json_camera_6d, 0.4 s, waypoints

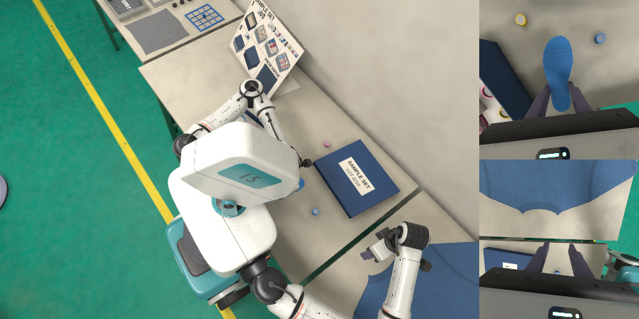R 438 306 998, -1 43 90, -88 43 -21, 50. L 152 125 1195, -2 44 90, 51 78 -37, 47. Base. Camera 1214, 1 -43 -90
{"right": {"position": [0.438, 0.306, 0.998], "rotation": [0.480, 0.792, -0.378, -0.877, 0.429, -0.214], "gripper": 0.050}, "left": {"position": [0.152, 0.125, 1.195], "rotation": [0.863, -0.447, 0.237, 0.506, 0.780, -0.369], "gripper": 0.047}, "base": [0.000, 0.000, 0.000]}

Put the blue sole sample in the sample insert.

{"right": {"position": [0.438, 0.306, 0.998], "rotation": [0.480, 0.792, -0.378, -0.877, 0.429, -0.214], "gripper": 0.050}, "left": {"position": [0.148, 0.084, 1.152], "rotation": [0.856, -0.457, 0.240, 0.516, 0.774, -0.367], "gripper": 0.037}, "base": [0.000, 0.000, 0.000]}
